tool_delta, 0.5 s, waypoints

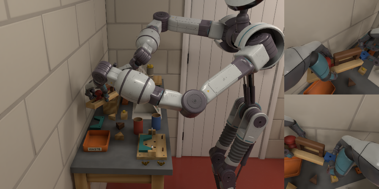R -153 594 1493, -19 94 -29, -87 -3 49, 13, tips 25 35 133, 26 80 135, 9 56 79. L -232 589 1351, 22 91 35, 88 -3 -47, 52, tips 21 -19 153, 29 -91 155, 6 -91 154. Base. Camera 815, 0 39 92, 100 0 0

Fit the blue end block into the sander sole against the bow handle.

R509501502502499494487t501508497i501491496m500500500 L501500499500500499485t504467493i501521495m500513496 B500500500
